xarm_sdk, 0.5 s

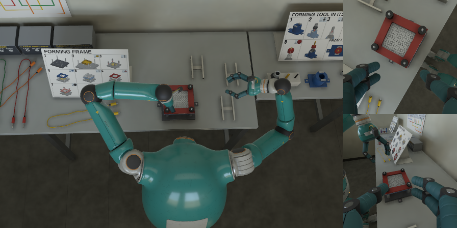R 399 -217 322, 23 86 -45, 97 -24 4, 40, tips 0 -29 146, 12 28 146, -12 28 146. L 365 64 229, 22 -12 -97, -90 -41 -16, 70, tips 0 44 145, 12 -43 146, -12 -43 147. Base. Camera -236 134 1784, 32 -5 -94, -4 -100 4
right.set_servo_cartesian([399.3, -216.6, 321.5, 174.7, -63.0, 81.0])
right.set_gripper_position(272)
right.move_thumb(0.0, -29.4, 145.8)
right.move_index(11.5, 28.3, 146.2)
right.move_middle(-11.5, 27.9, 146.3)
left.set_servo_cartesian([365.5, 63.8, 229.3, -170.9, -11.4, -67.1])
left.set_gripper_position(473)
left.move_thumb(0.0, 44.4, 145.4)
left.move_index(11.5, -42.8, 146.2)
left.move_middle(-11.5, -42.8, 146.6)
base.move(0.0, 0.0, 0.0)

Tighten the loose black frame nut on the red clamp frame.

finish()
